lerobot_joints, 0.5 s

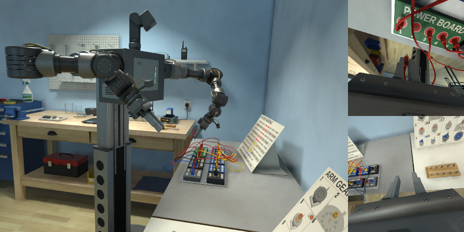R joints 77 84 -79 137 -48 -21 -71, 467 -361 331, 65 30 -70, 42 -91 0, 32. L joints 85 58 -125 114 -67 13 -16, 261 382 124, -52 -15 -84, 35 -93 -5, 11. Torso joints 879. Base. Camera 940 -1065 513, -50 85 -16, 86 51 3
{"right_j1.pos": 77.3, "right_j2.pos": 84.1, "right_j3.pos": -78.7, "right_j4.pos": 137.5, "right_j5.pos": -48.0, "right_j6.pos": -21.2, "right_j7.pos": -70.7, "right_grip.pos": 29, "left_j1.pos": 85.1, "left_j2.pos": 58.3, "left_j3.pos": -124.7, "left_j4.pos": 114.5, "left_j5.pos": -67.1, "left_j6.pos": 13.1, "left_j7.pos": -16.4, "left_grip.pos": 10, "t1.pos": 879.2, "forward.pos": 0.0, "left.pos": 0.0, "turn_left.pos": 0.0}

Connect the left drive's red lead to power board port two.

{"right_j1.pos": 77.7, "right_j2.pos": 84.0, "right_j3.pos": -78.4, "right_j4.pos": 137.4, "right_j5.pos": -48.5, "right_j6.pos": -20.9, "right_j7.pos": -70.3, "right_grip.pos": 29, "left_j1.pos": 79.3, "left_j2.pos": 53.2, "left_j3.pos": -125.5, "left_j4.pos": 98.8, "left_j5.pos": -63.1, "left_j6.pos": 18.5, "left_j7.pos": -29.2, "left_grip.pos": 0, "t1.pos": 877.1, "forward.pos": 0.0, "left.pos": 0.0, "turn_left.pos": 0.0}
